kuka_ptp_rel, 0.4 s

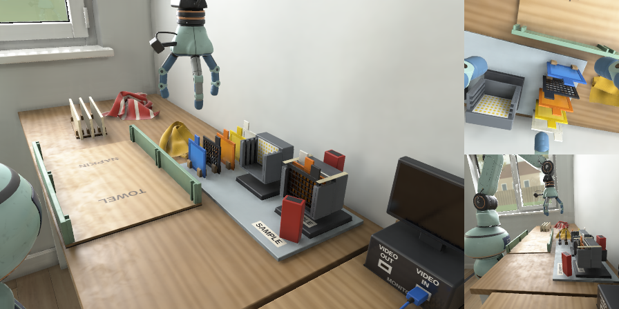R joints 13 17 108 1 50 -77, 439 -105 248, -1 0 -100, 46 89 0, 117, tips 0 -67 147, 57 33 147, -57 33 147. Torso joints 313. Base. Camera -48 -741 462, 63 65 -41, 72 -69 2

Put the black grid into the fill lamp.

PTP_REL {A1 -2.09, A2 7.60, A3 -5.96, A4 -0.02, A5 -1.65, A6 36.24}
GRIP(88.4)
SET_thumb({thumb_x 0.0, thumb_y 8.7, thumb_z 0.3})
SET_index({index_x -11.8, index_y -6.7, index_z 0.2})
SET_middle({middle_x 11.8, middle_y -6.7, middle_z 0.2})
